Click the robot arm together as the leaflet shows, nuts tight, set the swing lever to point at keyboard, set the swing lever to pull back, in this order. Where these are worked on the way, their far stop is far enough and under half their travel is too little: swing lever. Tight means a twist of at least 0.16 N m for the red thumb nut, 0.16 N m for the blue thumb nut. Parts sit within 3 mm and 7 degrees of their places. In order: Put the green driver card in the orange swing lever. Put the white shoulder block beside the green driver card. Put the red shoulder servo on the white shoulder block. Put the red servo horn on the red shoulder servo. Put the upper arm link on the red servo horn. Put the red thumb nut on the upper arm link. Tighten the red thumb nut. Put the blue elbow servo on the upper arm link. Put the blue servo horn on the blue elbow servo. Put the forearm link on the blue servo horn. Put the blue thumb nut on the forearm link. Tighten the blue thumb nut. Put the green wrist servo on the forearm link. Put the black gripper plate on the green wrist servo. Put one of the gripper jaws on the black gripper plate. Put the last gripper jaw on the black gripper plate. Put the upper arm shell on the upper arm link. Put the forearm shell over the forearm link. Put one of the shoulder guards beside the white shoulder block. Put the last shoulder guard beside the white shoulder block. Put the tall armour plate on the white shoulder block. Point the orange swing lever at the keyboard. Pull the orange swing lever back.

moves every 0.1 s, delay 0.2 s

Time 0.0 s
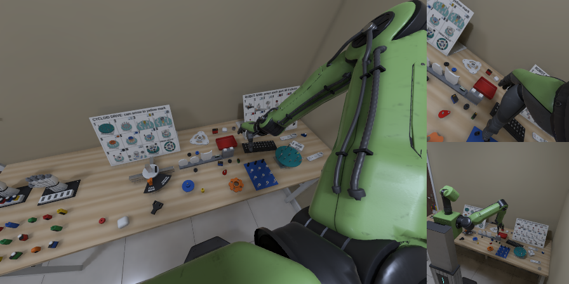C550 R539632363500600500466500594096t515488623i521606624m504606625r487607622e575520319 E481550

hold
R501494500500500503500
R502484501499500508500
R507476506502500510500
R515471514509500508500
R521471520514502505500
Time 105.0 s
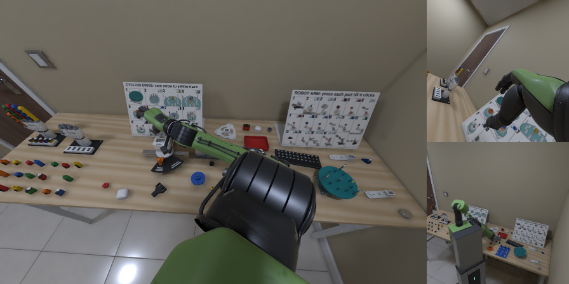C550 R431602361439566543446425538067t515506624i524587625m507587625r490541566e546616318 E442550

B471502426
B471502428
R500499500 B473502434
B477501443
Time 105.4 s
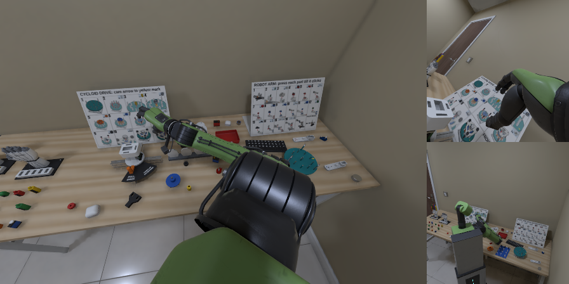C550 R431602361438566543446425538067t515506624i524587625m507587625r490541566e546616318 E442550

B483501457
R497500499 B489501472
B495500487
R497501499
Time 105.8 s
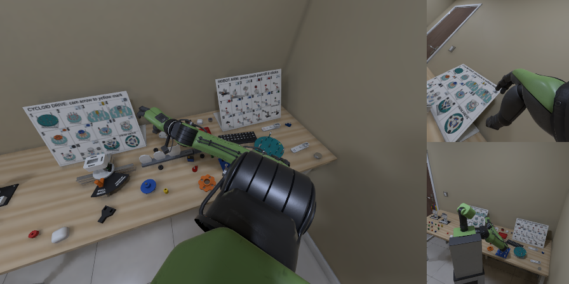C550 R431602361438566543446424538067t515506624i524587625m507587625r490541566e543616319 E442550

R498501500500500500500
hold
hold
hold
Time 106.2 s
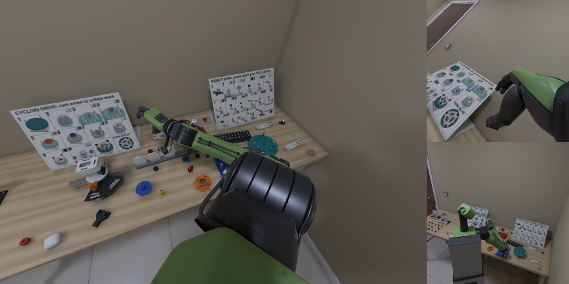C550 R431602361438566543446424538067t515506624i524587625m507587625r490541566e542616319 E442550

R500499500
R499496500e500497500
R500495500e500495500
R500496499e500496499
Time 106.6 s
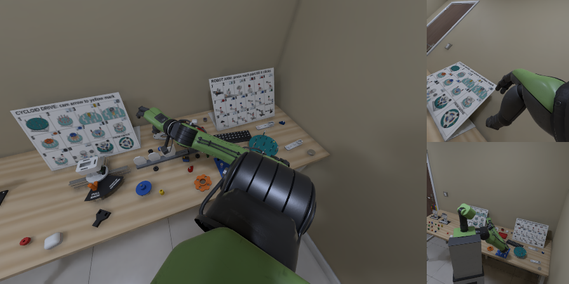C550 R431602361438566543447424538067t515506624i524587625m507587625r490541566e542616319 E442550

hold
hold
hold
R500506515499504498500t500508500i500492500m499492500
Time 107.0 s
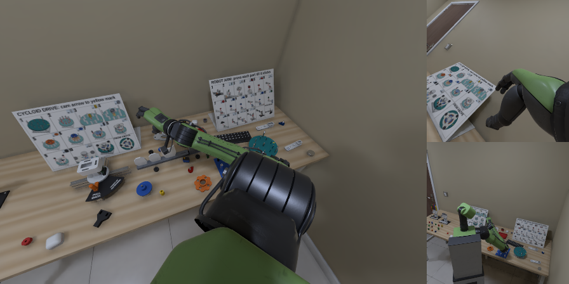C550 R431602361438566543446424538067t515506624i524587625m507587625r490541566e542616319 E442550

R501511530499508495500t500512500i500488500m499488500
R502515541498511493500t500511500i500488500m500488500
R502517546497513492500t500510500i500495500m500495500
R504518549496514492500t500503500i500495500m500495500
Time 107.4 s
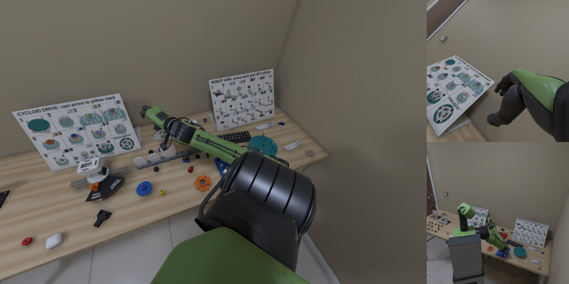C550 R432606371446570548446428544046t515516625i524576626m506576625r490541566e538616321 E442550

R506518549495514491500t500503500
R509519548494515490500t500501500i500498500m500499500
R510519546493515490500t500507499i500497499m500497499r500500499
R511519543492514490500t500502500i500498500m500499500r500499500
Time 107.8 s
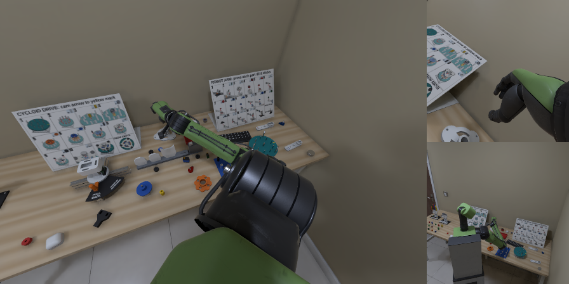C550 R435615391466579551448439560037t515520625i524572626m506572625r490541566e528616324 E442550

R513519539491513490500i500501500
R514519535490513490500i500501500r500500501
R515519531489512491500i500501500
R514518526489511491500
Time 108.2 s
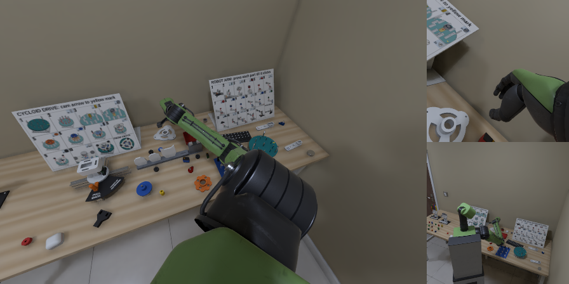C550 R440624407487589544454455576033t515523625i524571625m506571625r490540566e517613328 E442550

R514518522488511490500
R514517517487510491500
R513517512486509491500
R512516507486508491500
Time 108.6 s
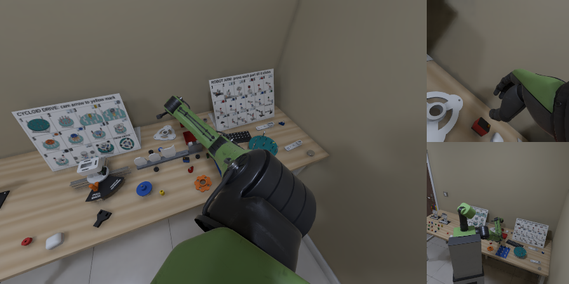C550 R446632416505596528462476589034t515523625i524571625m506571625r490540566e507608332 E442550

R510515503486507492500
R507516500489505495500
R503517499493503497500
R502511499
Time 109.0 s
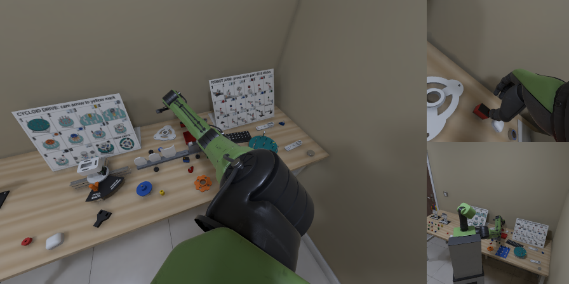C550 R451640417517598508469497595034t515523625i524571625m506571625r490540566e498601335 E442550

hold
R501500500
hold
hold
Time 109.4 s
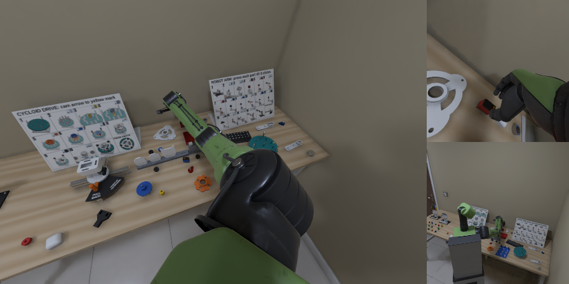C550 R451643417519598506470500595034t515523625i524571625m506571625r490540566e497601335 E442550

hold
R501506501
R502512501
R501516501500500501500
R500516500
R500515500500500501500
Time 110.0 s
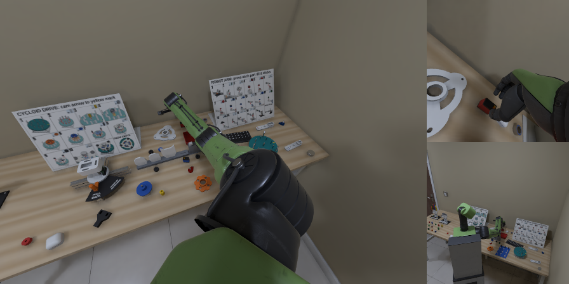C550 R452646417518598505470500595034t515523625i524571625m506571625r490540566e498602334 E442550

R500514500
R500509500
hold
hold
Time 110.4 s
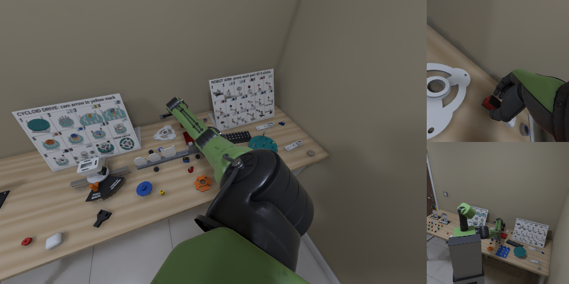C550 R452652417517598505470500595034t515523625i524571625m506571625r490540566e497602334 E442550

Rt500505500i500496500m500496500
Rt500506500i500495500m500495500
Ri500495500m500495500
R500500500500500500500t500505500i500495500m500495500
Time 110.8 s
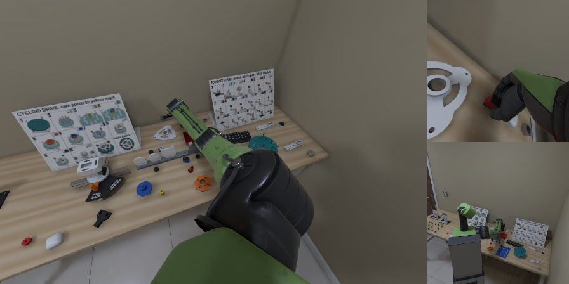C550 R452652417517598505470500595027t515526625i524568625m506568625r490540566e497602334 E442550

Rt500504500i500495500m500495500
Rt500504500i500495500m500495500
Rt499500500i500495500m500499500
Rt500505499i499499500m500498499r500500499
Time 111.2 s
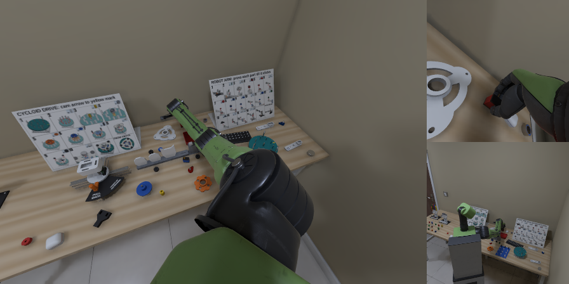C550 R452652417517598505470500595018t515530625i524563626m506563626r490540566e497602334 E442550

Rt501510497i499498499m500497498r500500497
Rt502514496i499496498m500495498
Rt501512496r500500497
Ri499493498m500493498r500500497
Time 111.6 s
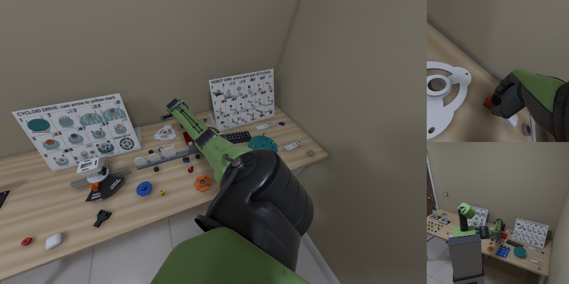C550 R452652417517598505470500595016t515532624i524563626m506563625r490540564e497602334 E442550

Rr500500497
Rr500500497
hold
Rt501512497r500501497
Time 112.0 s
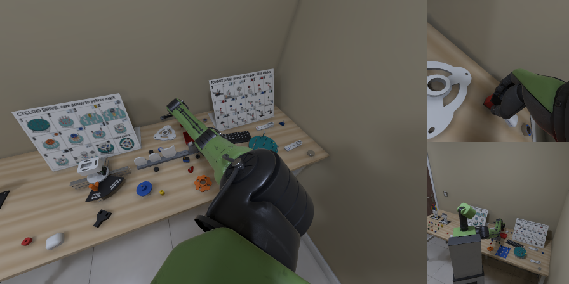C550 R452652417517598505470500595016t515531624i523562625m507562626r490540560e497602334 E442550

hold
hold
R500499499i499495499r500501498
hold
hold
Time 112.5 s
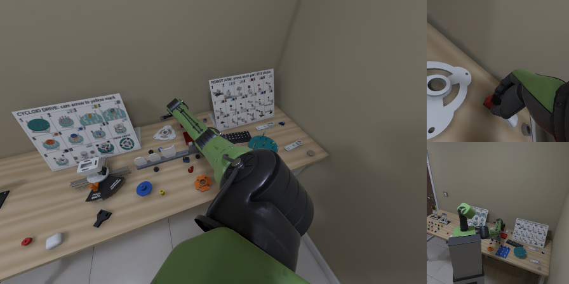C550 R452652417517598505470500595016t515531624i523562626m507562626r490542557e497602334 E442550

hold
R500489500
R499479500502500500500
R496472501507497502500
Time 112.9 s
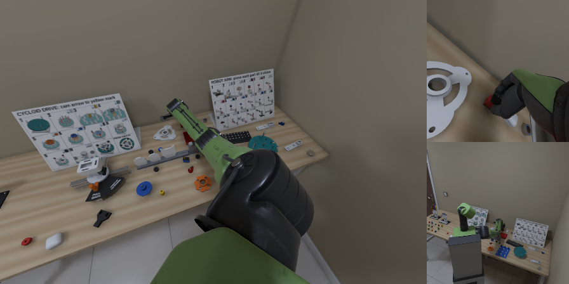C550 R452651417517598505470500595016t515532624i523562626m507562626r490542556e498602334 E442550

R494473500512495505500
R491473497515493508500
R489476493515492509500
R487476488515491509500
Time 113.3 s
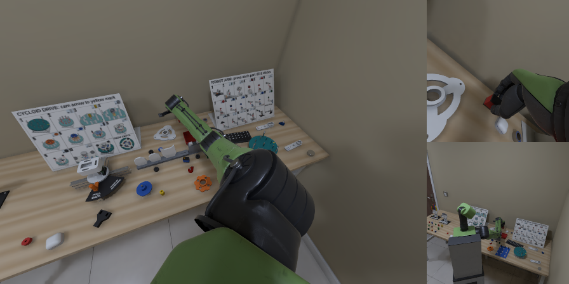C550 R449640418510597521465484592016t515532624i523562626m507562626r490542556e504606332 E442550

R486476483514490509500
R485475477513489509500
R485475472512489510500
R485475467511488510500
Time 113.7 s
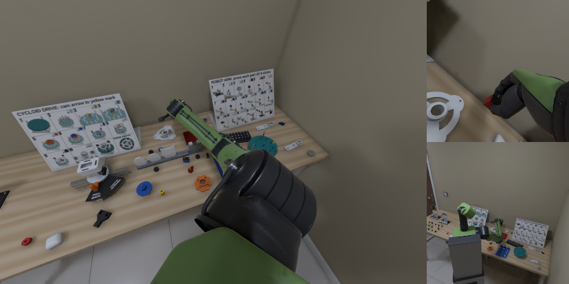C550 R443629412493591541456461581016t515532624i523562626m507562626r490542556e515612329 E442550

R486476463510487510500
R486476458509486510500
R488476455508486510500
R489477452507486510500
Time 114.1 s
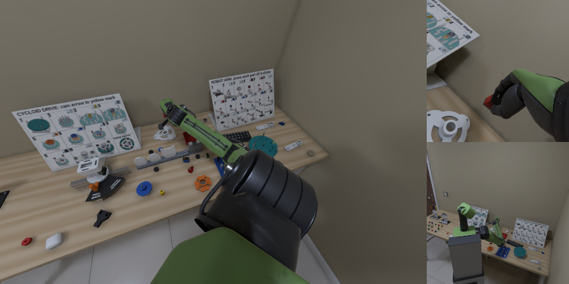C550 R437618397472582550450443565016t515532624i523562626m507562626r490542556e526615325 E442550

R491478451506486509500
R493479450505486508500
R495480450504487508500
R498482452503487508500
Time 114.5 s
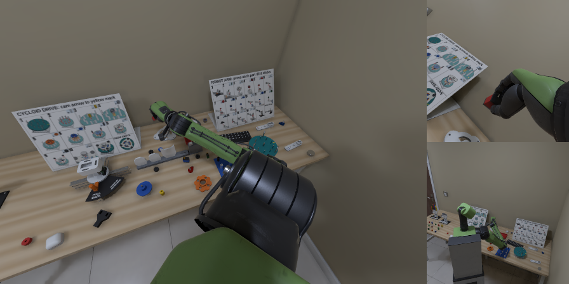C550 R432608377452572550447431548016t515532624i523562626m507562626r490542556e535616322 E442550

R500485458502489507500
R500491474501493504500
hold
hold
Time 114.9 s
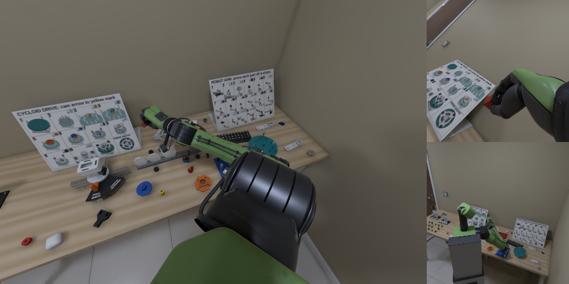C550 R431601361438565544447424538016t515532624i523562626m507562626r490542556e541616320 E442550

hold
hold
hold
R505505508503497498500
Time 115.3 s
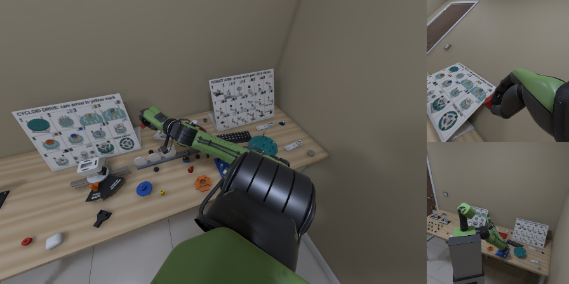C550 R431601361438565544447424538016t515532624i523562626m507562626r490542556e542616319 E442550

R511510516507493496500
R516513522509489494500
R518514523510487493500
R518512521509486492500
